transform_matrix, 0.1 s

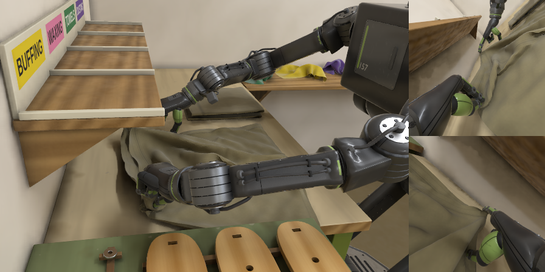R 640 -162 25, 27 3 -96, 96 8 27, 96, tips 15 14 124, 26 138 103, 5 152 103, -10 41 62, -21 40 56. L 677 171 31, 27 -29 -92, -35 86 -37, 0, tips 15 -46 123, 25 -50 126, 6 -50 126, -10 -43 56, -22 -42 51. Base. Camera 719 757 477, -20 -87 -44, -98 20 5
right matrix: -0.084 0.959 0.270 0.640 0.996 0.080 0.026 -0.162 0.003 0.271 -0.963 0.025; gripper: 0.096; thumb: 0.015 0.014 0.124; index: 0.026 0.138 0.103; middle: 0.005 0.152 0.103; ring: -0.010 0.041 0.062; little: -0.021 0.040 0.056
left matrix: -0.898 -0.347 0.269 0.677 -0.420 0.860 -0.291 0.171 -0.130 -0.375 -0.918 0.031; gripper: 0.000; thumb: 0.015 -0.046 0.123; index: 0.025 -0.050 0.126; middle: 0.006 -0.050 0.126; ring: -0.010 -0.043 0.056; little: -0.022 -0.042 0.051
base: 0.000 0.000 0.000

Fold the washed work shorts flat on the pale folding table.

right matrix: -0.082 0.958 0.274 0.641 0.997 0.078 0.024 -0.163 0.002 0.275 -0.961 0.023; thumb: 0.012 0.000 0.125; index: 0.026 0.138 0.102; middle: 0.005 0.153 0.102
left matrix: -0.899 -0.346 0.269 0.677 -0.418 0.860 -0.291 0.171 -0.130 -0.374 -0.918 0.031; thumb: 0.021 -0.081 0.102; index: 0.017 -0.029 0.115; middle: 0.004 -0.030 0.113
